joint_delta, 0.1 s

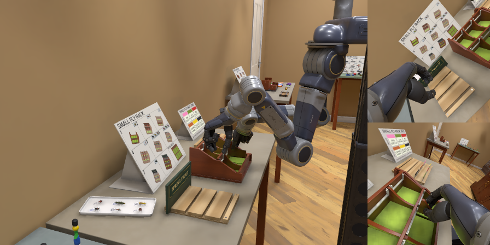R joints -82 39 50 65 -72 -104 129, 409 23 100, 32 -7 -94, -3 -100 7, 1, tips 15 38 124, 24 54 125, 6 54 125, -10 42 56, -22 42 51. L joints 46 21 5 113 34 -112 -46, 376 394 219, 0 0 -100, -97 24 0, 24, tips 15 -27 124, 23 -66 126, 7 -66 125, -10 -40 66, -22 -39 59. Torso joints 722. Base. Camera 112 1344 576, 37 -89 -26, -93 -38 0

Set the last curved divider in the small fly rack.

R507501499492500507503499t502518493i497491496m499491496r500499500l500500500 L500500500501500499500501t500501500i499499500r500500499l500500500 B500500500
